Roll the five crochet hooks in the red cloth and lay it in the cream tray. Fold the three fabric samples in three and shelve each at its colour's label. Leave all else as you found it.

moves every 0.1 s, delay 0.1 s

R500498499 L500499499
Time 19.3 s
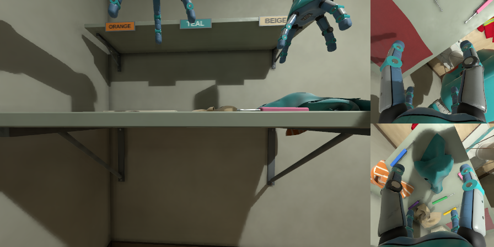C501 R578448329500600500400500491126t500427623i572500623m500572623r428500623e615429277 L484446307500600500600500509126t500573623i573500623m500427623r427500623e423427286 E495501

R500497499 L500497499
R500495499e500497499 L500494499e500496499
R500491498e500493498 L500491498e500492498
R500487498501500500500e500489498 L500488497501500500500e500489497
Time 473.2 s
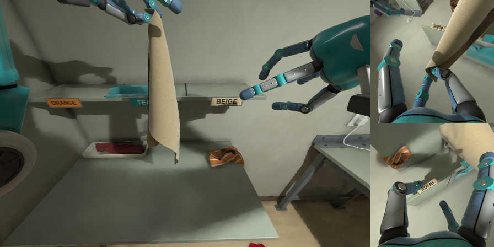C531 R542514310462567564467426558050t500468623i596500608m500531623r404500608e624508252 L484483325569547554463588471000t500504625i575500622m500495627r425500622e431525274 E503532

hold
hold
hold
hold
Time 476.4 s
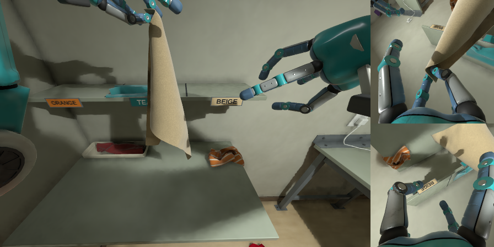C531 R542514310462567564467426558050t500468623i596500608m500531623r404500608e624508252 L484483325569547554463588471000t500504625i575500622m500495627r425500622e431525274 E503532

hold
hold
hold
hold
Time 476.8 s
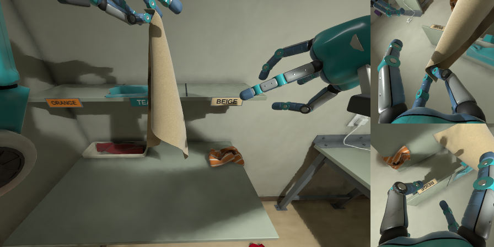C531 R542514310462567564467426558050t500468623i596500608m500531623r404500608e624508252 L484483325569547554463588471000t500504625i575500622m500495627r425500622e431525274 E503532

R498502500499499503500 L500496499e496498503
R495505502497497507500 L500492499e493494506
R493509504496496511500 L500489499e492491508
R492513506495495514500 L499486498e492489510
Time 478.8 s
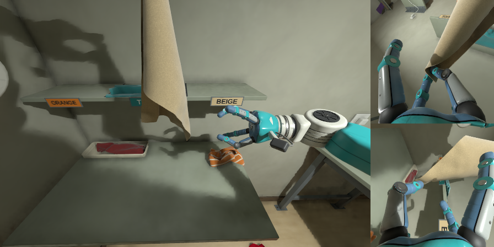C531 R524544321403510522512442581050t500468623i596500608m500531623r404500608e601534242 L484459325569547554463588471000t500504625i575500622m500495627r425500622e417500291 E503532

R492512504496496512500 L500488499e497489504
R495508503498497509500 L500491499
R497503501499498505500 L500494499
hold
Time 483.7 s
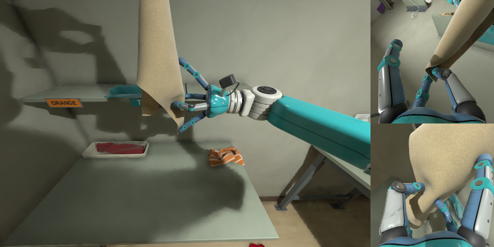C531 R494527327400500508507507599018t500477618i593500611m500508611r410500614e586527262 L484455325569547554463588471000t500504625i575500622m500495627r425500622e416495292 E503532

Rt500510497i495500504m500491502r503500502
Rt500512495i494500504m500491501r505500503
Rt500517492i494500504m500488497r504500502
Rt500521488i494500504m500486493r503500502
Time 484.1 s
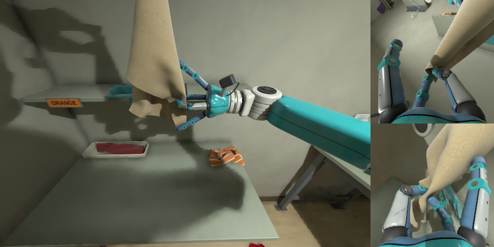C531 R494527327400500508507507599000t500485619i587500616m500495608r414500617e586527262 L484455325569547554463588471000t500504625i575500622m500495627r425500622e416495292 E503532

Rt500523487i494500503m500484491r504500502
Rt500525484i495500503m500482488r504500502
Rt500527483m500481486r503500501
Rt500529481i496500502m500480483r503500501
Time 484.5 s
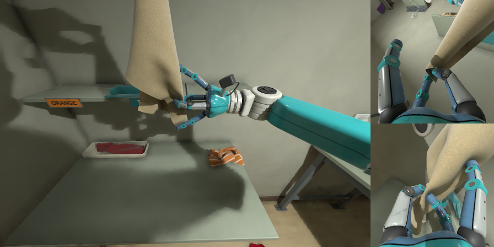C531 R494527327400500508507507599000t500484622i580500620m500493612r419500620e586527262 L484455325569547554463588471000t500504625i575500622m500495627r425500622e416495292 E503532

Rt500530479i498500501m500479481r503500501
Rt500531478m500478480r504500502
Ri499500500m500477478
Rt500532476
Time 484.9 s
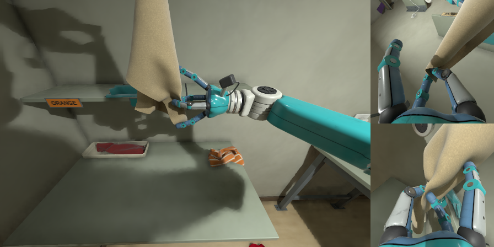C531 R494527327400500508507507599000t500484625i578500621m500492615r423500621e586527262 L484455325569547554463588471000t500504625i575500622m500495627r425500622e416495292 E503532

Ri499500500m500477476
Ri499500501
hold
hold
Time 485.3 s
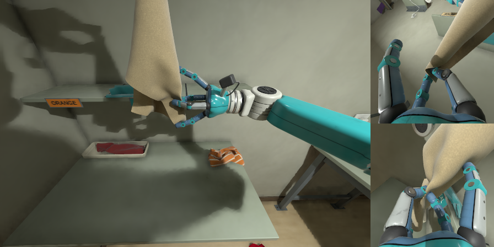C531 R494527327400500508507507599000t500484625i576500621m500492616r425500622e586527262 L484455325569547554463588471000t500504625i575500622m500495627r425500622e416495292 E503532

R506494501500500497500i499500500 L500497498
R513488503499501495500i501500499 L500495497
R521481504499501492500i501500499 L500493495e497494502
R526477504499501490500i500500499 L500493494e493492502
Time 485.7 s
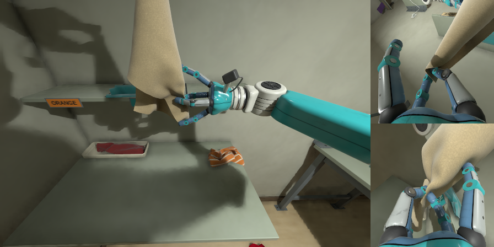C531 R497525327400504508508507599000t500484625i575500622m500492616r425500622e590525263 L484454325569547554463588471000t500504625i575500622m500495627r425500622e416494293 E503532

R527474505499501489500i499500500 L500493493e492491502
R526472505499501490500 L500492493e494491502
R525471505500501490500e526466510 L500493493e497492501
R524471505499501490500 L500493494e498494501
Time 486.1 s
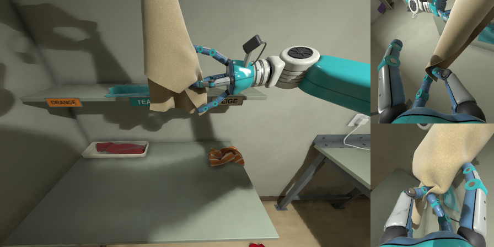C531 R508515330402519510511507599000t500484625i575500622m500492616r425500622e603513267 L484452322569547554463588471000t500504625i575500622m500495627r425500622e413490294 E503532

R524471504499501491500 L500493493e497493501
R524471502499501491500 L500494492e494492501
R523470501499501491500 L500494492e492492501
R522469501499501491500 L499495493e492492500
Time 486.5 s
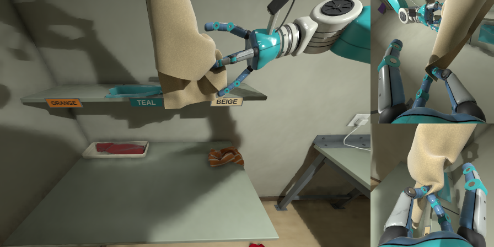C531 R519504332406533511514507599000t500484625i575500622m500492616r425500622e612499270 L484450320569547554463588471000t500504625i575500622m500495627r425500622e412487294 E503532

R521470502499501492500 L499495492
R521469502499500492500 L499495492
R520468502499500492500 L499495492
R519467501499501493500 L499496491
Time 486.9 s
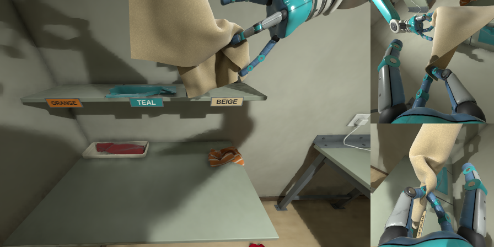C531 R528491333411545511516506599000t500484625i575500622m500492616r425500622e618486271 L484449317569547554463588471000t500504625i575500622m500495627r425500622e410485294 E503532

R518468500499501493500 L499496491e495495500
R518468501500501493500 L499496492e494494500
R514473501500501495500 L499497493e491492499
R510480501499500496500 L499497495e491494499
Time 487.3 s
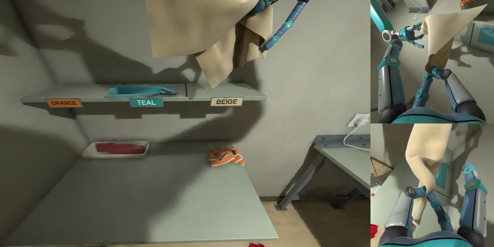C531 R537478334417554512518506598000t500484625i575500622m500492616r425500622e620475272 L483448314569547554463588471000t500504625i575500622m500495627r425500622e408483294 E503532

R505488500 L499497497
hold
L500498498
hold
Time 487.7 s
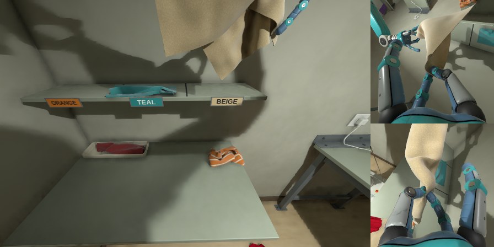C531 R540473335419557512518506598000t500484625i575500622m500492616r425500622e619470273 L483447313569547554463588471000t500504625i575500622m500495627r425500622e406481294 E503532

E500499
E498486
E494460
E490435
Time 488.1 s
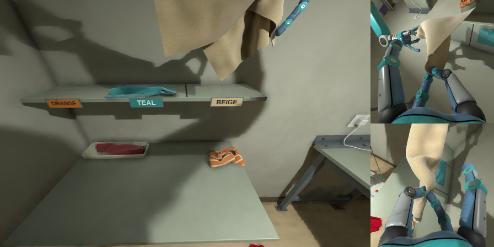C531 R539473335419557511518506598000t500484625i575500622m500493616r425500622e619471273 L483448313569547554463588471000t500504625i575500622m500495627r425500622e406481294 E503531

R500498499 E488424
E490438
hold
hold
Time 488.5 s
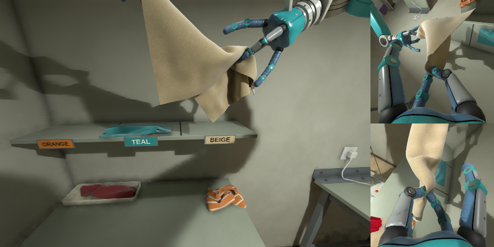C515 R535481334418557508514506599000t500484625i575500622m500493616r425500622e617478276 L479455310567547557464588469000t500504625i575500622m500495627r425500622e403488288 E500515

hold
hold
hold
hold
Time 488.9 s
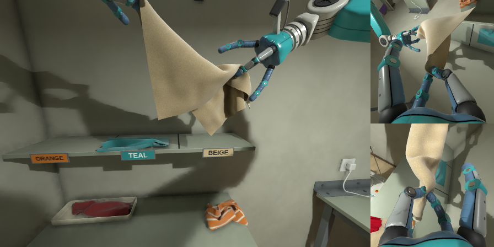C512 R534482335418557507513506599000t500484625i575500622m500493616r425500622e617479277 L478456310566547558464588469000t500504625i575500622m500495627r425500622e402490287 E500512

hold
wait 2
R496503500500500501500
R491509502
R485515503501499502500
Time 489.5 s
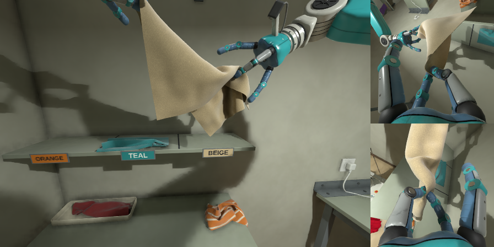C511 R532483335418557507513506599000t500484625i575500622m500493616r425500622e616480277 L478456310566547558464588469000t500504625i575500622m500495627r425500622e402490287 E500512

R480519503501499503500
R477521502500499503500
R477521502500498503500
R477520502501498503500
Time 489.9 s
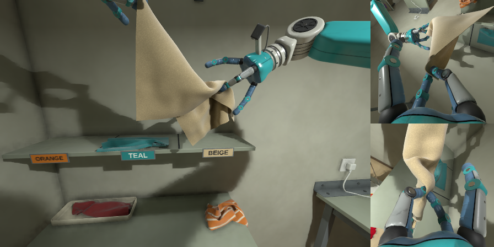C512 R524492337416553506511506599000t500484625i575500622m500493616r425500622e612486279 L478456310566547558464588469000t500504625i575500622m500495627r425500622e402490287 E500512

R476520502501498503500
R476519500500498503500
R475517499500499503500e486511505
R475515498501499503500
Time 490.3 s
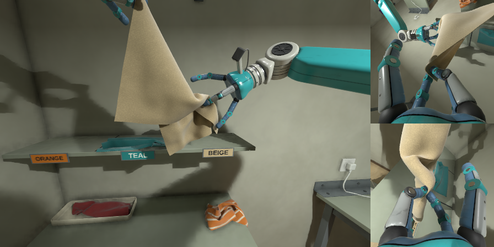C512 R513502337413549503507506600000t500484625i575500622m500492616r425500622e605493282 L478456310566547558464588469000t500504625i575500622m500495627r425500622e402490286 E500512

R475515497501498504500
R474516496500498504500
R473515496500498503500
R472513496500498503500
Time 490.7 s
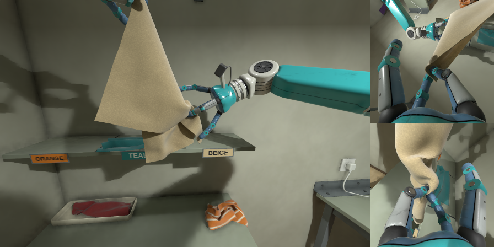C512 R501509337411545501504506600000t500484625i575500622m500492616r425500622e598499284 L478456310566547558464588469000t500504625i575500622m500495627r425500622e402490287 E500512

R471512494500498503500
R473511493500498504500
R474511492500497504500
R475513490500497504500
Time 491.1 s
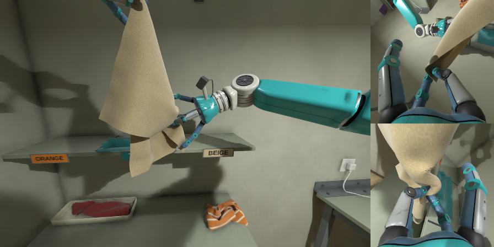C512 R489515334408540498500507600000t500484625i575500622m500492616r425500622e590504285 L478456310566547558464588469000t500504625i575500622m500495627r425500622e402490287 E500512

R475514486500497504500
R479514480500498505500e492515495
R484511476500498505500
R490507478
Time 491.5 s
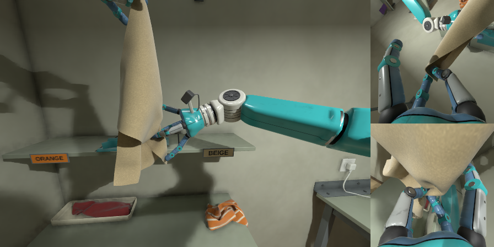C512 R479522328406534494496507600000t500484625i575500622m500492616r425500622e583511283 L478456310566547558464588469000t500504625i575500622m500495627r425500622e403490286 E500512

R494505483500499502500
R497502491
hold
hold
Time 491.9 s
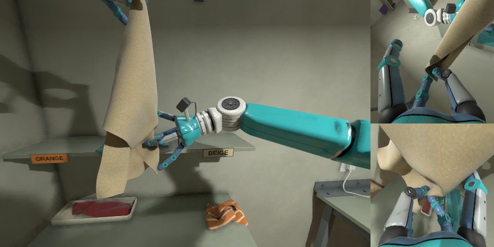C511 R477524322405531493494507600000t500484625i575500622m500492616r425500622e584515281 L478456310566547558464588469000t500504625i575500622m500495627r425500622e402490287 E500512

hold
hold
hold
hold
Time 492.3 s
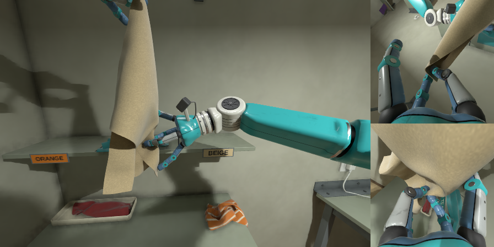C511 R477524322405531493494507600000t500484625i575500622m500492616r425500622e584515281 L478456310566547558464588469000t500504625i575500622m500495627r425500622e402490287 E500512

hold
hold
hold
hold
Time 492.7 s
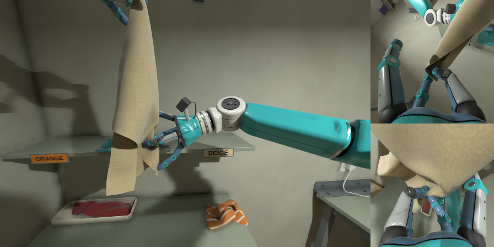C512 R477524322405531493494507600000t500484625i575500622m500492616r425500622e584515281 L478456310566547558464588469000t500504625i575500622m500495627r425500622e402490287 E500512

hold
hold
hold
hold
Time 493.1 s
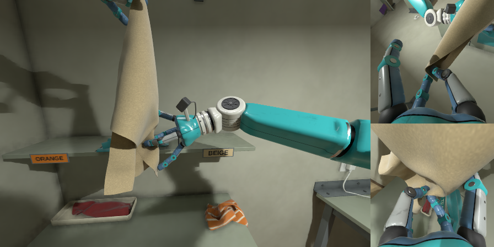C512 R477524322405531493494507600000t500484625i575500622m500492616r425500622e584515281 L478456310566547558464588469000t500504625i575500622m500495627r425500622e402490286 E500512

hold
hold
hold
hold
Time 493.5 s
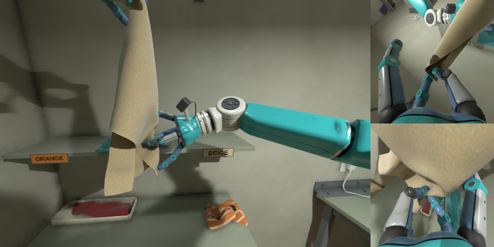C512 R477524322405531493494507600000t500484625i575500622m500492616r425500622e584515281 L478456310566547558464588469000t500504625i575500622m500495627r425500622e402490287 E500512

hold
hold
hold
hold
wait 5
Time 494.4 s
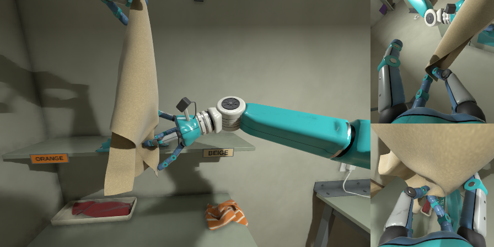C512 R477524322405531493494507600000t500484625i575500622m500492616r425500622e584515281 L478456310566547558464588469000t500504625i575500622m500495627r425500622e402490287 E500512

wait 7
L500498499
Rt500527482i505500498m500483484r495500497
R501497499t500510493i511500494m500507501r488500494 L501498500500499500500
R503497499500500501500t500505498i515500491m500517507r484500491
R508498500500501502500t500495499m500529508r485500490 L501498501502503502500
R513500500501502503500t500486500i510500493m500537507r489500491 L501499501505506504500
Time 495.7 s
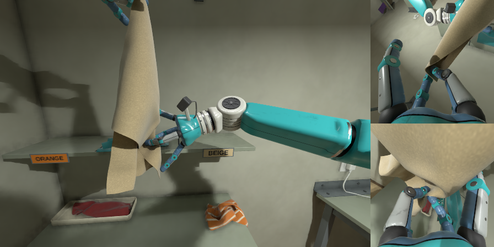C512 R477524322405531493494507600000t500485623i584500617m500497616r415500617e584515281 L479456310566547558464588469000t500504625i575500622m500495627r425500622e403489287 E500512

R516500499501503503500t500485500m500527503 L500499501507508505500
R517500498501503504500t500492500i505500497m500512500r494500495 L500499500508510506500
R516500498501503505500i504500497m500502500 L500499500508511507500
R516500499501504505500m500498500r497500497 L500499500508511507500
